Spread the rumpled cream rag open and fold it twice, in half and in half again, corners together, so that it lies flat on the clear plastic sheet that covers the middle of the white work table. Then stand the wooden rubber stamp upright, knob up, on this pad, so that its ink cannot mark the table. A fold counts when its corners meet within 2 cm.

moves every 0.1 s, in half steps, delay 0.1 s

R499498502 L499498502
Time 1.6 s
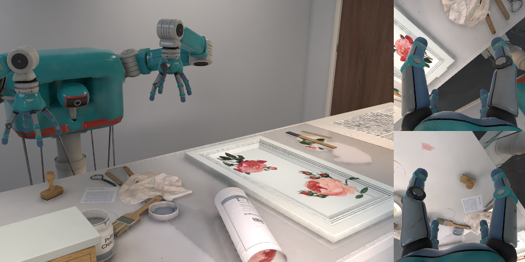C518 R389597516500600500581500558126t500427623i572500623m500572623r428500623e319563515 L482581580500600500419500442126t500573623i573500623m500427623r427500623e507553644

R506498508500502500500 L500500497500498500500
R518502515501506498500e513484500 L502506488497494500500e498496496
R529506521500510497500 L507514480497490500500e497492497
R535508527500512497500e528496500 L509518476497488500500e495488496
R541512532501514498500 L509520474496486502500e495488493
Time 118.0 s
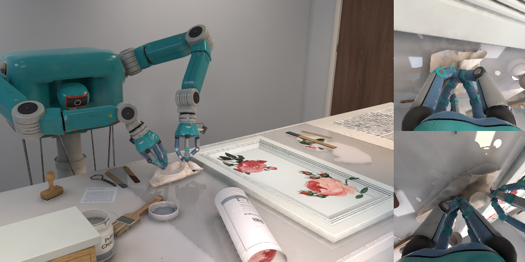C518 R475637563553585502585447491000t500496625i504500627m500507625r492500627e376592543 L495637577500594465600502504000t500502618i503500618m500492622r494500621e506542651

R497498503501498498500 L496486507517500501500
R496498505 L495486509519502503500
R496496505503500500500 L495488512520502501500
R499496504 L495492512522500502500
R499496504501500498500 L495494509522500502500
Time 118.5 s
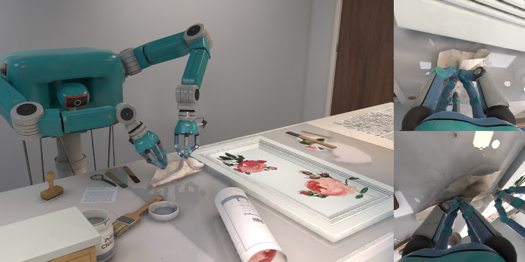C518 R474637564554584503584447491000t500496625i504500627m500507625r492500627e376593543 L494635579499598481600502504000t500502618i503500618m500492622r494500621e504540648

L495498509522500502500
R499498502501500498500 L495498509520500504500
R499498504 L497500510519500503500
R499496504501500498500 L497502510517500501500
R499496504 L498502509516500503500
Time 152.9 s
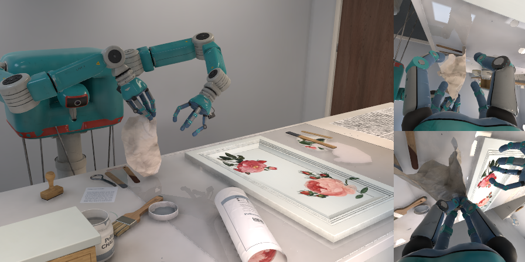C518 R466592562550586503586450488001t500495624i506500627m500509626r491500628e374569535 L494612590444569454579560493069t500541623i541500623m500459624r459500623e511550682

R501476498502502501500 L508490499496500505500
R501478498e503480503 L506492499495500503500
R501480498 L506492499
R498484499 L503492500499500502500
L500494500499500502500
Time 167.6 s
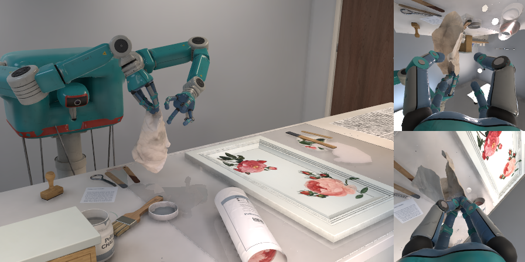C518 R469587558547588495554467422000t500495624i506500627m500509626r492500628e379565541 L485602592472528408573569499069t500541623i541500623m500459624r459500623e504557707

hold
hold
hold
hold
hold
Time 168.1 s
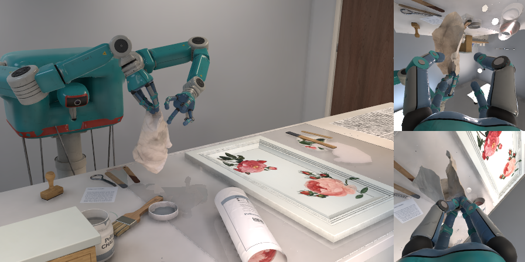C518 R469587558547588495554467422000t500495624i506500627m500509626r492500628e379565541 L485602592472528408573569499069t500541623i541500623m500459624r459500623e504557707

hold
hold
hold
hold
hold
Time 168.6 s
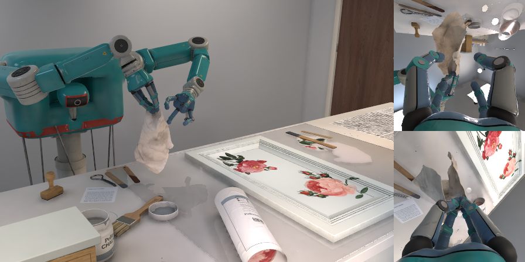C518 R469587558547588495554467422000t500495624i506500627m500509626r492500628e379565541 L485602592472528408573569499069t500541623i541500623m500459624r459500623e504557707

hold
hold
hold
hold
hold
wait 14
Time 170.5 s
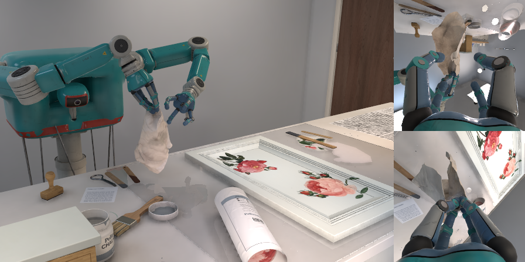C518 R469587558547588495554467422000t500495624i506500627m500509626r492500628e379565541 L485602592472528408573569499069t500541623i541500623m500459624r459500623e504557707

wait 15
L497498495t500498500i498500500m500502500r502500500
L496500489t500490500i490500500m500510500r510500500
L494500485t500488500i488500500m500512500r512500500
L493500484t500488500i488500500m500512500r512500500
L491500480t500494498i492500498m500508498r508500498
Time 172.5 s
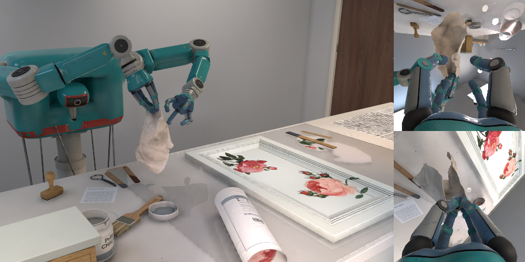C518 R469587558547588495554467422000t500495624i506500627m500509626r492500628e379565541 L484603589472527408573569498051t500532624i533500624m500467624r467500623e506559705

L489502478t500483493i476500490m500524490r524500490
L488502477t500495499i493500498m500507498r507500498
L489502475t500489496i484500494m500516494r515500494
L489500475t500508504i510500505m500490505r490500505
L489500475m500490504
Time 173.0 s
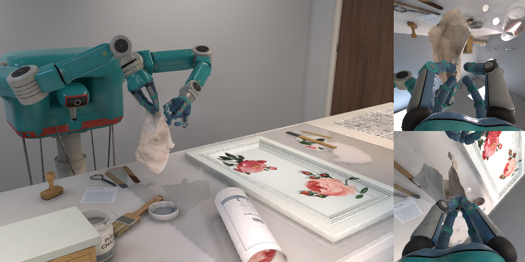C518 R469587558547588495554467422000t500495624i506500627m500509626r492500628e379565541 L482604583472527408573569498019t500518620i514500618m500485618r485500618e508566700

L491500477
L489502478
L488502480
L490502481
L492500485
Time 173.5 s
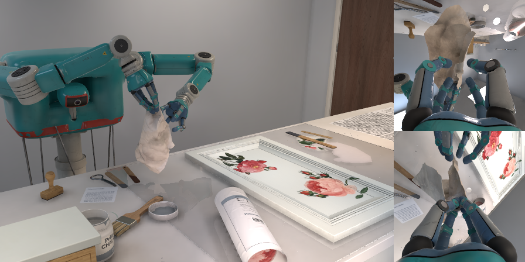C518 R469587558547588495554467422000t500495624i506500627m500509626r492500628e380565541 L479606576472528408573569499039t500527624i526500623m500474623r474500623e510572694

L493498489
L497498495
hold
L499496502
hold
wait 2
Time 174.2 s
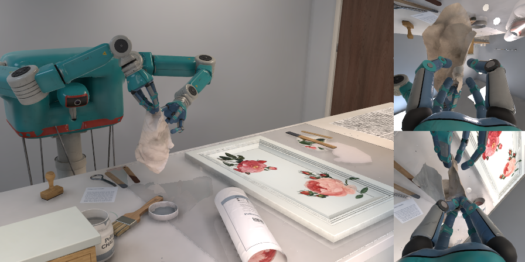C518 R469587558547588495554467422000t500495624i506500627m500509626r492500628e380565541 L478606574472528408573569499040t500527624i526500623m500474623r474500623e511574691

Lt500495500i495500500m500504500r504500500
Lt500494500i494500500m500505500r505500500
Lt500494500r505500500
Lt500494500i494500500m500505500r505500500
Lt500494500i494500500m500505500r505500500
Lt500494500i494500500m500505500r505500500
Lt500494500i494500500m500505500r506500500
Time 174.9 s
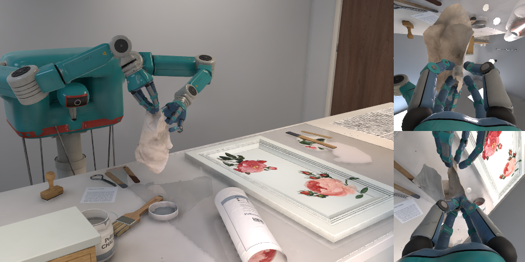C518 R469587558547588495554467422000t500495624i506500627m500509626r492500628e380565541 L478606574472528408573569499024t500518624i518500624m500480623r480500623e511574691

Lt500494500i494500500m500505500r506500500
Lt500494500i494500500m500505500r506500500
Lt500494500i493500500m500505500r506500500
Lt500494499i493500499m500505500r506500499
Lt500494499i493500499m500506500r506500499
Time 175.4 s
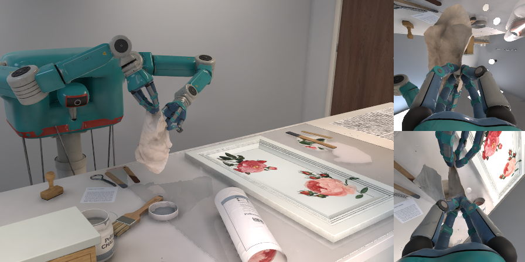C518 R469587558547588495554467422000t500495624i506500627m500509626r492500628e380565541 L478606574472528408573569499009t500509624i510500624m500487623r488500624e511574691

Lt500493499i491500501m500506500r506500500
Lt500492499i491500501m500507500r506500500
Lt500497498i495500498m500508499r507500501
Li496500495m500511500r510500500
Lt500496497i495500495m500512499r510500499
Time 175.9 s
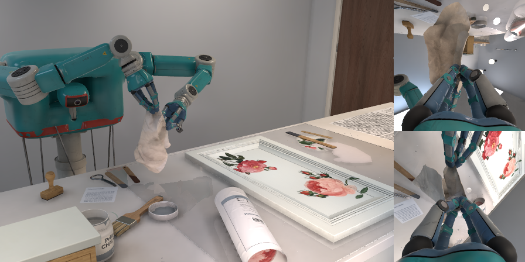C518 R469587558547588495554467422000t500495624i506500627m500509626r492500628e380565541 L478606574472528408573569499004t500508626i508500628m500490626r492500626e511574691

Lt500489495i485500494m500512492r511500492
Lt500487495i481500494m500516489r515500489
Lm500515489
Li482500492
hold
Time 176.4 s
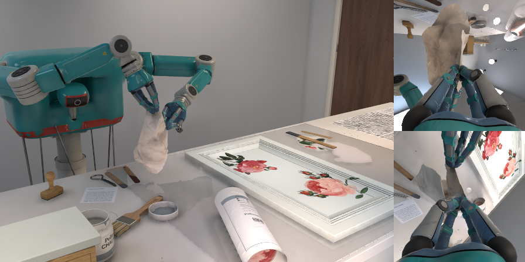C518 R469587558547588495554467422000t500495624i506500627m500509626r492500628e380565541 L478606574472528408573569499001t500506626i508500628m500492626r493500626e511574691

Lr514500493
hold
hold
hold
hold
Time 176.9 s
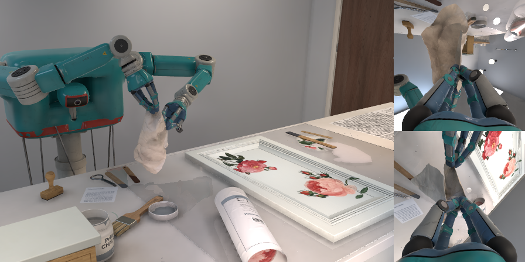C518 R469587558547588495554467422000t500495624i506500627m500509626r492500628e380565541 L478606574472528408573569499001t500506626i508500628m500492626r493500626e511574691

hold
hold
hold
hold
hold
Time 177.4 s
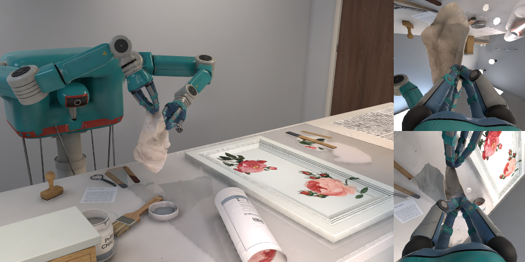C518 R469587558547588495554467422000t500495624i506500627m500509626r492500628e380565541 L478606574472528408573569499001t500506626i508500628m500492626r493500626e511574691

hold
hold
hold
hold
hold
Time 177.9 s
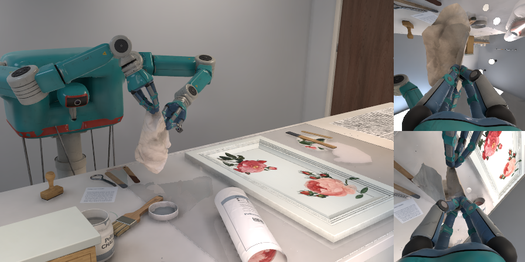C518 R469587558547588495554467422000t500495624i506500627m500509626r492500628e380565541 L478606574472528408573569499001t500506626i508500628m500492626r493500626e511574691

hold
hold
hold
hold
hold
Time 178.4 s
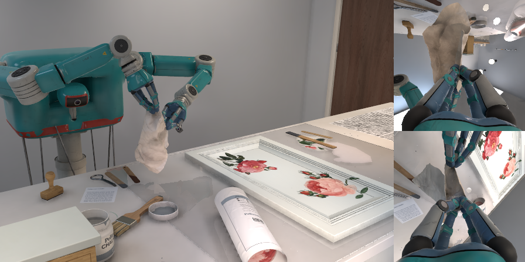C518 R469587558547588495554467422000t500495624i506500627m500509626r492500628e380565541 L478606574472528408573569499001t500506626i508500628m500492626r493500626e511574691

hold
hold
hold
hold
hold
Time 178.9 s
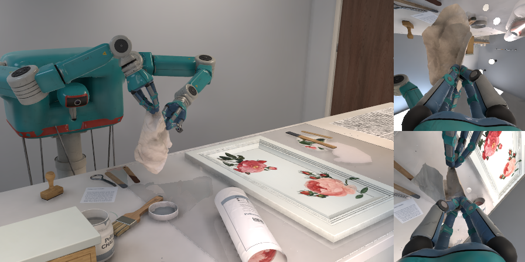C518 R469587558547588495554467422000t500495624i506500627m500509626r492500628e380565541 L478606574472528408573569499001t500506626i508500628m500492626r493500626e511574691

hold
hold
hold
hold
hold
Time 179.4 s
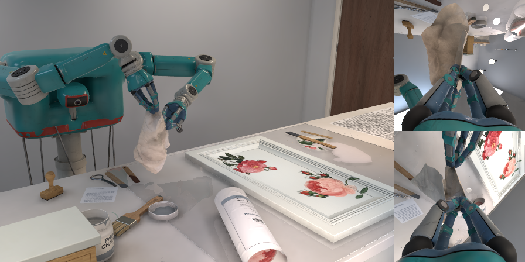C518 R469587558547588495554467422000t500495624i506500627m500509626r492500628e380565541 L478606574472528408573569499001t500506626i508500628m500492626r493500626e511574691

hold
hold
hold
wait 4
R499496502500498500500 L500494503501502498500
R497496503499496502500 L500494503504504495500
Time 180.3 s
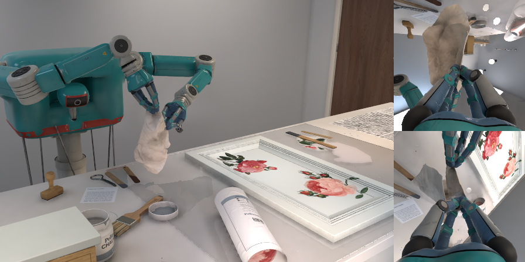C518 R469587558547588495554467422000t500495624i506500627m500509626r492500628e380565541 L478606574472528408573569499001t500506626i508500628m500492626r493500626e511574691

R497494503497494500500 L500492503507506495500
R496494505498492499500 L501490506507506495500
R496496505498492499500 L502490507508506494500
R498498506496492499500 L502490507508506494500
R498496506496492499500 L503488505508508494500
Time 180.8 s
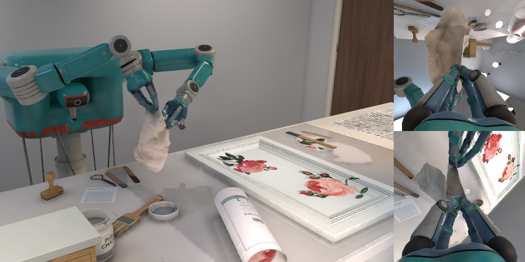C518 R469586558547588497558466426000t500495624i506500627m500509626r492500628e379565540 L479605575469534411576565499001t500506626i508500628m500492626r493500626e511561688

R495496506497492500500 L504488508511508493500
R495496506497490500500 L502488507512508492500
R495496506496488499500 L503490505510508491500
R495496506496488499500 L505490507510508491500
R495496506496490499500 L505486509512510492500
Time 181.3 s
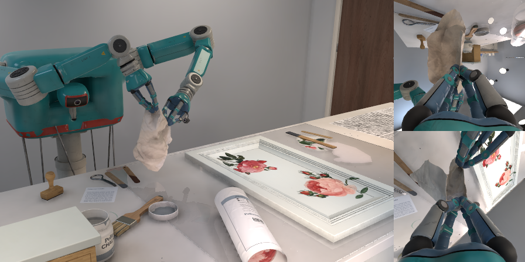C518 R468586560548588498565463433000t500495624i506500627m500509626r492500628e379565540 L480603576465544417580560498001t500506626i508500628m500492626r493500626e508542682

R494496508496488499500 L505484509513510490500
R494498508496488499500 L506484508513510490500
R495496506496488499500 L506484508513510490500e474450478
R496496507496486499500e495494496 L505484509513510490500e481466489
R495494509496486499500 L504484508515510489500e487478497
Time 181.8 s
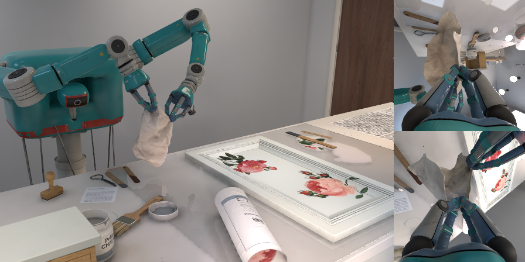C518 R467586561548587499571460443000t500495624i506500627m500509626r492500628e378566539 L482600579462556426585553497001t500506626i508500628m500491626r493500626e502526676

R495494509496488499500 L502482507515510489500e490482497
R494496508496488499500 L502482507513510490500e489482494
R495498506496486499500 L503482505513510490500e488482493
R496498507496486499500 L502484504512510489500
R496496507496488499500 L502484504512510489500
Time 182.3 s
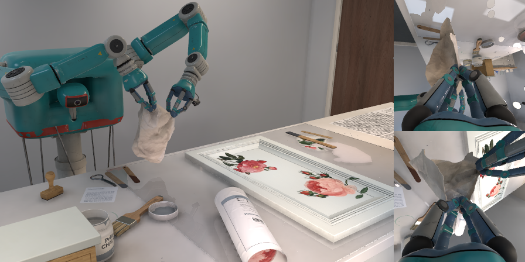C518 R466586563549587502578457454001t500495624i506500627m500509626r492500628e377565538 L483597581462569438589545495001t500506626i508500628m500491626r493500626e499521675

R496494507496488499500 L501482506513510490500
R495496509494488501500 L501482506513510490500
R495496509494488501500 L502482504512510492500
R496496507496488499500 L503482503512510492500e493490489
R495496506496488499500 L500484503512510492500
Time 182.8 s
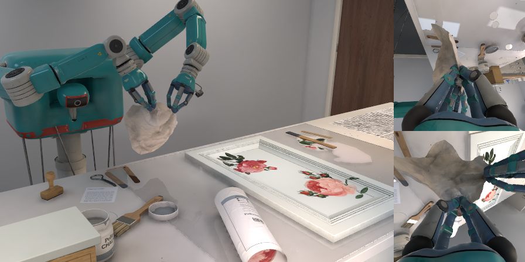C518 R466586565549587504582455465001t500495624i506500627m500509626r492500628e376565537 L484593582464579451592537492001t500506626i508500628m500491626r494500626e495515671

R495496506496488499500 L500484503510508491500
R495496506497490500500 L499484504510508491500e492492491
R498496506497490500500 L496486505509508492500
R499496507496490499500 L499488504508508494500
R498496506497492497500 L499486502508508494500e498496490
